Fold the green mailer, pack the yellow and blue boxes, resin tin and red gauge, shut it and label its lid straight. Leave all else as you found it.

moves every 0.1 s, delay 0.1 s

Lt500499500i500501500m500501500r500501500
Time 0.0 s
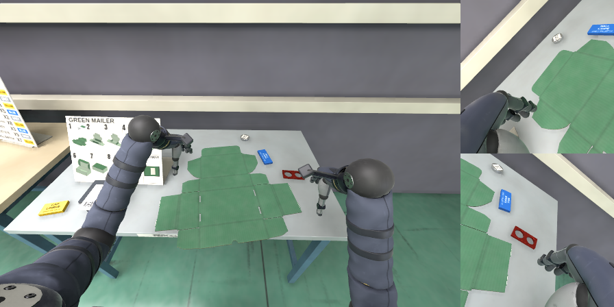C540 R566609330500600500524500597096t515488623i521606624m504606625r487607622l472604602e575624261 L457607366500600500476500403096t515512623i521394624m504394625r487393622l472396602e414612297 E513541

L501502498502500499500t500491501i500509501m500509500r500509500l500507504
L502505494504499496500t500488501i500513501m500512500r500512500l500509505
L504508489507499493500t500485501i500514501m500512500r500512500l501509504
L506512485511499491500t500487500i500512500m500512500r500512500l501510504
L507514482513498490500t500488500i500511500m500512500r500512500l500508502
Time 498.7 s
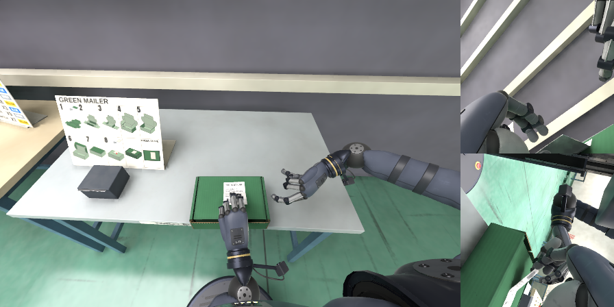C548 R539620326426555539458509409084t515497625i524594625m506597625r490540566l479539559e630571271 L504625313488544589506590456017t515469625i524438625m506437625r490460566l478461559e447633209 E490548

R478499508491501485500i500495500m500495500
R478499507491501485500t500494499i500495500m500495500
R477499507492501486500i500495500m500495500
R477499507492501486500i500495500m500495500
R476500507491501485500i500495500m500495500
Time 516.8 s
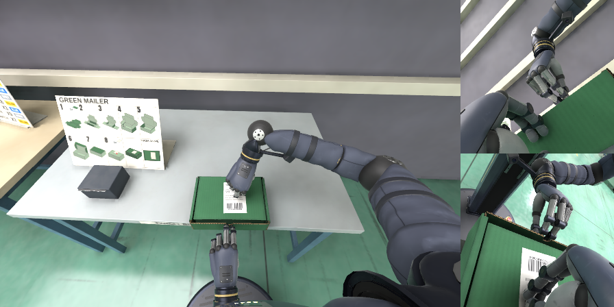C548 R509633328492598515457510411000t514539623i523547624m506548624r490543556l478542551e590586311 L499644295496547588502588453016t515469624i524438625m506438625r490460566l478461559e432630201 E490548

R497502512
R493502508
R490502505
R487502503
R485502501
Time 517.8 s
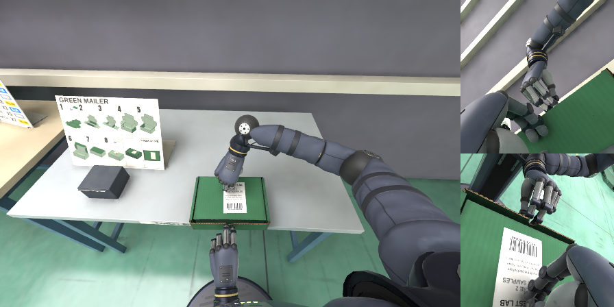C548 R499632332492598515457510411000t514539623i523546624m506548624r490543556l478542551e580586316 L499644295496547588502588453016t515469624i524438625m506438625r490460566l478461559e432630201 E490548

R496503490
R499503487
R501504486
R501505485
R501505485
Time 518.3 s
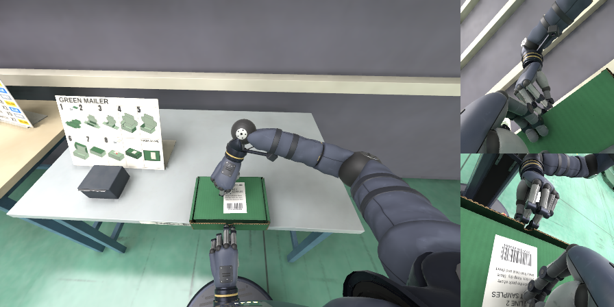C548 R498633327492598516457511411000t514539623i522545623m506548624r490543556l478542551e581588314 L499644295496547588502588453016t515469624i524438625m506438625r490460566l478461559e432630201 E490548

R501505485
R501505485i500502501
R501506485
R501506485
R501506484
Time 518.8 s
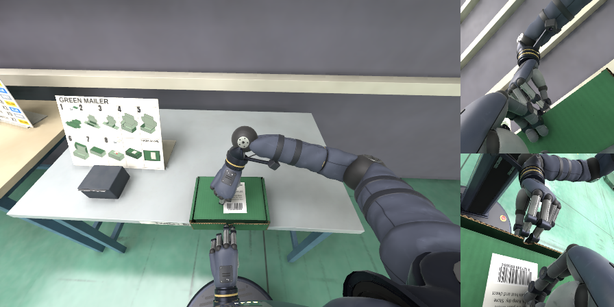C548 R498633320491598516457511411000t513538623i522544623m506548624r490543556l478542551e584589313 L499644295496547588502588453016t515469624i524438625m506438625r490460566l478461559e432630201 E490548

R501506484
R501506484
R502506486
R502506489
R501506492
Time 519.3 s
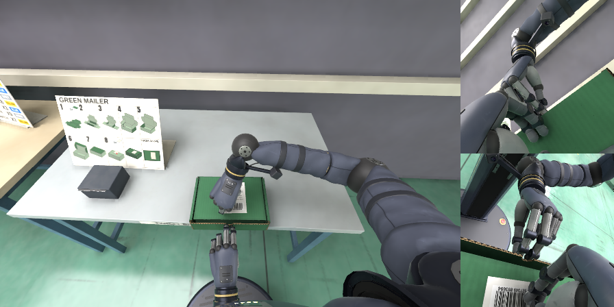C548 R498633313491598516457511411000t512538623i522544623m506548624r490543556l478542551e585590312 L499644295496547588502588453016t515469624i524438625m506438625r490460566l478461559e432630201 E490548

hold
Lm500500501
Li499499501
hold
R501501498t503503500i502508503m500504501r500500501l500500501
R501493498t502482503i505526506m502526505r500499502l501498502
R504484501500500502500t501459502i503550504m503549503r500498505l501499504 Li501498500
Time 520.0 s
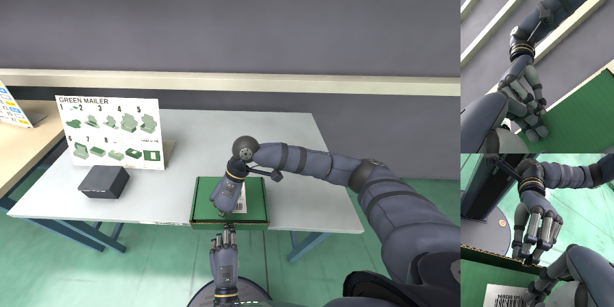C548 R498633311492598516457511411000t514538624i523548625m506551625r490543556l478542551e585590312 L499644295496547588502588453016t515469624i523438626m506438626r490460566l478461559e432630201 E490548

R510477504501499505500t501453498i501551498m500549499r500498508l500498504
R520478507503499508500t501468496i498533496l500499503
R528485510504499512500i498515496m498513497r500499505
R533490511504498515500r500500502l500500502
R535492512504498515500
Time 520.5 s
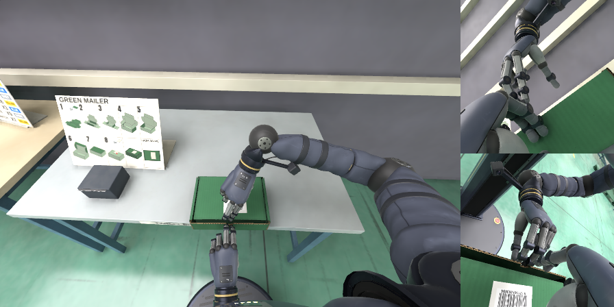C548 R507623315477595520457509410096t515489623i524605625m507605625r490540565l478540556e602585304 L499644295496547588502588453016t515469624i524438625m506438626r490460566l478461559e432630201 E490548

R536493512505498515500
R535494512505498516500l501500502
R535496513505498516500
R535499514505498515500
R534501515505498515500l500499501
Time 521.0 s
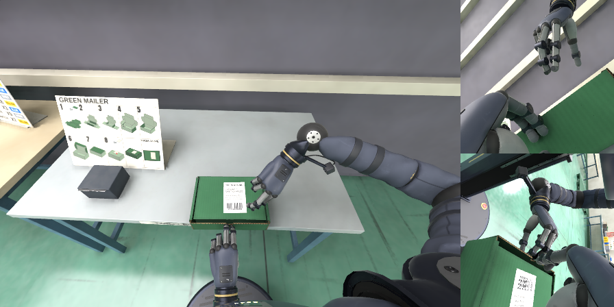C548 R526619322449582527458504409096t515488623i524606624m507606625r490541566l479540559e622577285 L499644295496547588502588453016t515469624i524438625m506438626r490460566l478461559e432630201 E490548

R532501516505498516500
R531502516505498516500
R531503516506498515500
R531503516506498515500
R531502516505498516500
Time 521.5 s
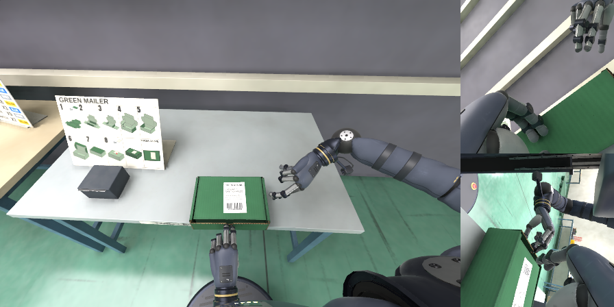C548 R543619330427561532461501408096t515488623i524606624m507606625r490540566l478539560e628573275 L499644295496547588502588453016t515469624i524437625m506438626r490460566l478461559e432630201 E490548

R527502514504498514500
R520502511504499511500
R512502506503499506500
R505501502501500502500
hold
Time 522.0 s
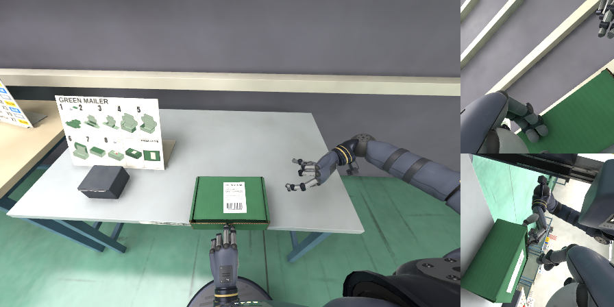C548 R554619336416543533463499407096t515488623i524606624m507606625r490540566l478539560e628575274 L499644295496547588502588453017t515469624i524437625m506438626r490460566l478461559e432630201 E490548

R499500500500500500500
hold
R500500500 L500500501
L500500503
L500500505
L500501507i501500500
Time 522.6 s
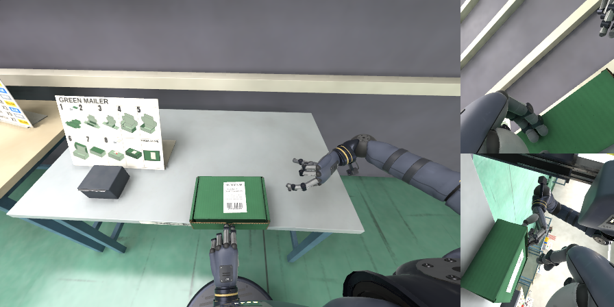C548 R554619336416542534463499407096t515488623i524606624m507606625r490540566l478539560e628575274 L499644296496547588502588453017t515469624i524437625m506438626r490460566l478461559e432630202 E490548

L500501508i501500500
L500500510i500501500
L500499512i499500500
L500499514
L500500514
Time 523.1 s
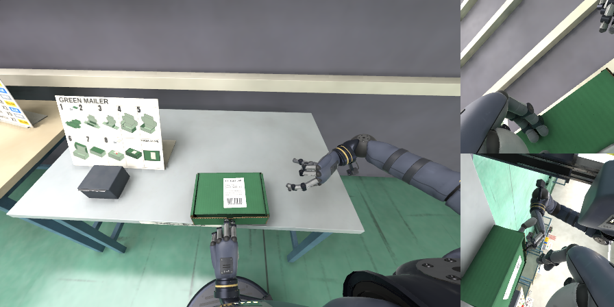C548 R554619336416542534463499407096t515488623i524606624m507606625r490540566l478539560e628575274 L499644301496547588502588453016t515469624i524438625m506438626r490460566l478461559e434631205 E490548

L500500513m500500499
L500500513
L499500514e501503511
L499500513
L500500512
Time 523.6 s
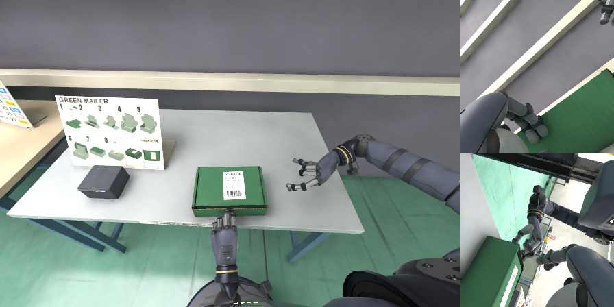C548 R554619336416543534463499407096t515488623i524606624m507606625r490540566l478539560e628575274 L499644309496547588502588453016t515469624i523438625m506438625r490460566l478461559e435632210 E490548

L500500511
L500500509
L500500507m500499501
L500500506
hold
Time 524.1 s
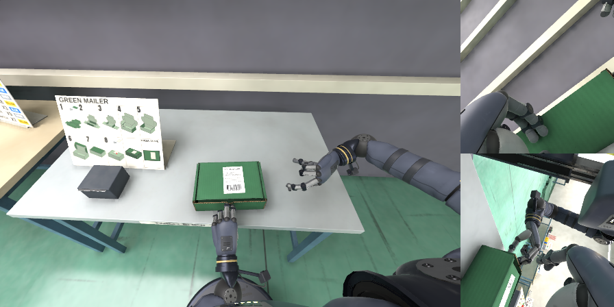C548 R554619336416543534463499407096t515488623i524606624m507606625r490540566l478539560e628575274 L499644314496547588502588453016t515469624i523438625m506438625r490460566l478461559e437633212 E490548

hold
L500500500
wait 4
L499499499
hold
L500500499
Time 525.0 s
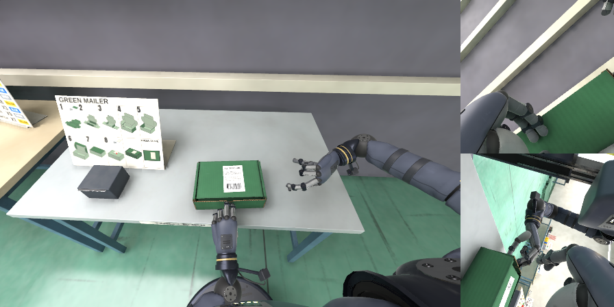C548 R554619336416543534463499407096t515488623i524606624m507606625r490540566l478539560e628575274 L499644314496547588502588453016t515469624i523438625m506437626r490460566l478461559e436633212 E490548

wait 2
L499497495
L498493490
L495488485
L492484482
L489480481
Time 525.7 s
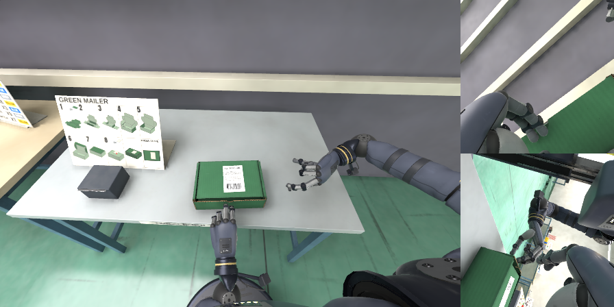C548 R554619336416542534463499407096t515488623i524606624m507606625r490540566l478539560e628575274 L497640309496547588502588453016t515469624i523438625m506437626r490460566l478461559e434631206 E490548

L488479483e485494485
L491487490
hold
L500499500500500500500
hold
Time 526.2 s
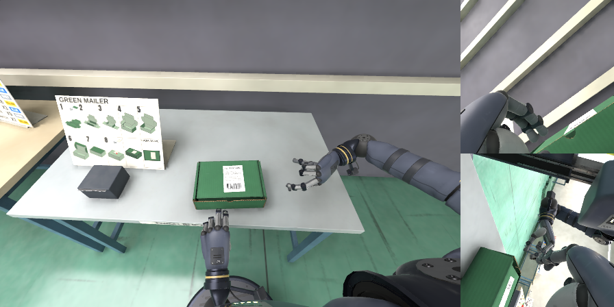C548 R554619336416542534463499407096t515488623i524606624m507606625r490540566l478539560e628575274 L493633303496547588502588453016t515469624i523438625m506437626r490460566l478461559e430630202 E490548

L500500500
L498500500t500504500i500495500m500496500
L493496500t500513500i500487500m500487500
L486492500t501520500i500480500m500480500
L476487499499501500500t501525500i500476500m500477500
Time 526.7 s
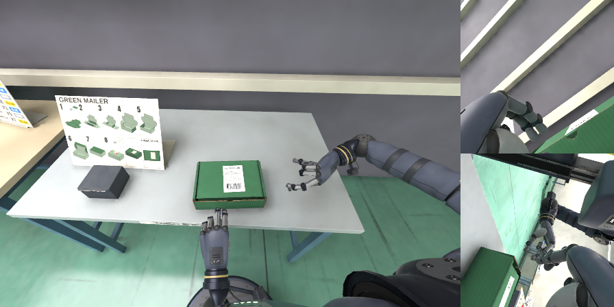C548 R554619336416542534463499407096t515488623i524606624m507606625r490540566l478539560e628575274 L491632303496547588502588453033t515477624i524429625m506429626r490460566l478461559e427629201 E490548

L469482499499502500500t500526500i500474500m500474500
L466480499t500523499i500478499m500477500
L467480499499501500500m500485499e468487495
L467480499499501500500i500495499
L467480500500501500500t500502499
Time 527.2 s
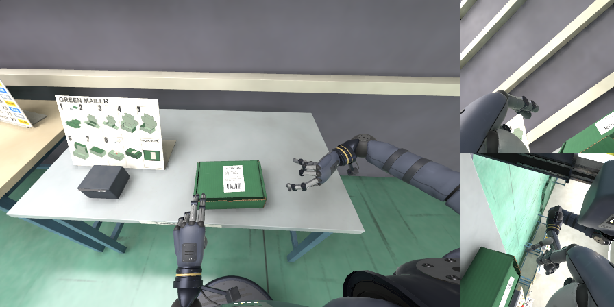C548 R554619336416542534463499407096t515488623i524606624m507606625r490540566l478539560e628575274 L475622303498549587501587451096t515511623i524395625m506395626r490460566l478461559e410622198 E490548

L466481500500501500500
L467481500499501500500t500501500
L474484500
L482488500500500500500
L491494500
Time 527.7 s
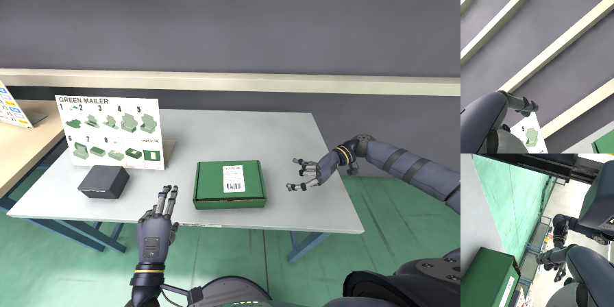C548 R554619336416543534463499407096t515488623i524606624m507606625r490540566l478539560e628575274 L459613303500550586500586450096t515513623i524395625m506394625r490460566l478461559e396613197 E490548

L497498499
L499500500500500500500
L500500500
hold
hold
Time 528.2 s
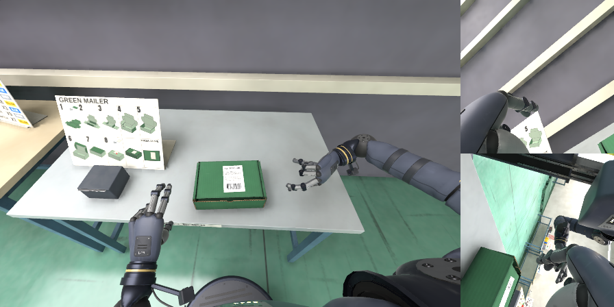C548 R554619336416543534463499407096t515488623i524606624m507606625r490540566l478539560e628575274 L457612303501550586500586450096t515512623i524395625m506394625r490460566l478461559e395612197 E490548

hold
hold
hold
hold
hold
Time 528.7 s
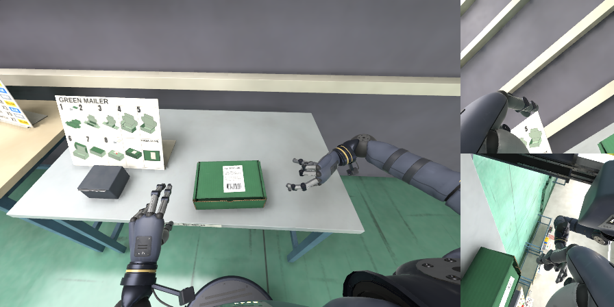C548 R554619336416543534463499407096t515488623i524606624m507606625r490540566l478539560e628575274 L457612303501550586500586450096t515512623i524395625m506394625r490460566l478461559e395612197 E490548

hold
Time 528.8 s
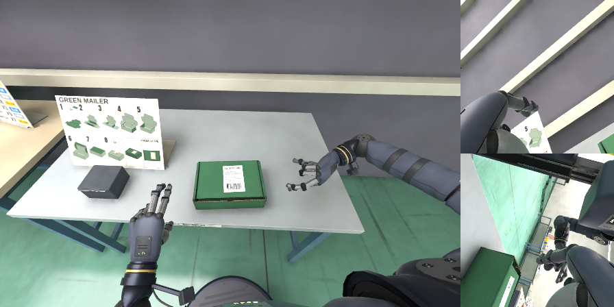C548 R554619336416543534463499407096t515488623i524606624m507606625r490540566l478539560e628575274 L457612303501550586500586450096t515512623i524395625m506394625r490460566l478461559e395612197 E490548

hold
hold
hold
hold
hold
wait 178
done
